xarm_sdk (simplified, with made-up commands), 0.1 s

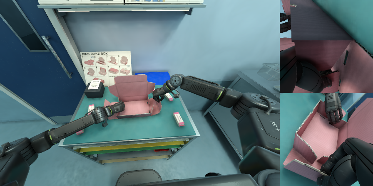R 519 -159 953, -1 -5 -100, 20 98 -5, 0, tips 10 21 103, 16 29 100, 4 32 102, -9 35 100, -23 39 91. L 543 98 896, 78 7 -62, -9 100 0, 0, tips 6 -32 103, 17 -42 104, 4 -41 104, -10 -41 100, -23 -42 91. Base. Head -5 46. Camera 131 -7 1451, 69 -6 -72, -9 -100 0
right.set_servo_cartesian([519.3, -159.3, 953.0, -177.0, -0.1, 168.2])
right.set_gripper_position(0)
right.move_thumb(9.6, 20.6, 103.3)
right.move_index(16.1, 28.5, 99.6)
right.move_middle(4.1, 32.4, 101.7)
right.move_ring(-9.2, 35.0, 99.7)
right.move_little(-22.8, 38.8, 91.3)
left.set_servo_cartesian([542.6, 98.5, 896.2, -179.7, 51.9, -174.6])
left.set_gripper_position(0)
left.move_thumb(6.3, -32.1, 103.4)
left.move_index(17.2, -42.1, 104.3)
left.move_middle(3.9, -41.4, 104.5)
left.move_ring(-10.4, -41.5, 100.4)
left.move_little(-22.9, -42.1, 90.9)
base.move(0.0, 0.0, 0.0)
head.move(-5.1, 46.1)

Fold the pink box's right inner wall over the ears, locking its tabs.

right.set_servo_cartesian([520.3, -160.4, 952.3, -176.8, 0.0, 168.1])
right.move_thumb(16.2, 54.6, 88.2)
right.move_index(14.2, 17.9, 91.7)
right.move_middle(5.2, 25.2, 96.8)
right.move_ring(-8.5, 31.4, 97.3)
right.move_little(-22.9, 38.7, 91.1)
left.set_servo_cartesian([543.7, 99.4, 893.5, -179.7, 51.9, -175.1])
left.move_thumb(18.4, -70.5, 79.4)
left.move_index(16.0, -24.1, 94.1)
left.move_middle(4.8, -29.7, 97.3)
left.move_ring(-10.1, -39.5, 99.6)
base.move(0.0, -0.1, 0.0)
head.move(-5.3, 46.0)
